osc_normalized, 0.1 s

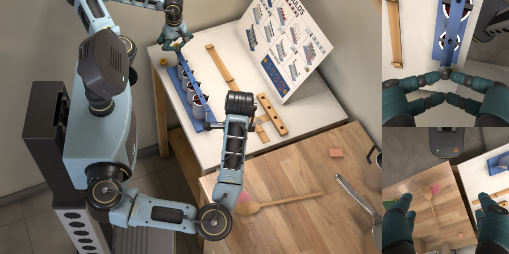R 411 -18 268, 0 0 -100, 0 100 0, 112, tips 19 -66 131, 19 66 131, -19 66 131, -19 -66 131. L 234 491 127, 0 0 -100, -85 -52 0, 13, tips 19 14 109, 19 -15 109, -19 -8 106, -19 8 106. Base. Camera 276 -747 1550, 1 53 -85, 100 -1 0

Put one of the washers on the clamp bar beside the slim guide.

[0.000, 0.000, 0.000, 0.000, 0.000, 0.000, -1.00, 0.000, 0.000, 0.000, 0.000, 0.000, 0.000, 0.000, 0.000, 0.000, 0.000, 0.000, 0.000, 0.000, 0.000, -0.024, 0.000, 0.000, 0.000, 1.00, 0.000, 0.000, 0.000, 0.000, 0.000, 0.000, 0.000, 0.000, 0.000, 0.000, 0.000, 0.000, 0.000, 0.000, 0.000]
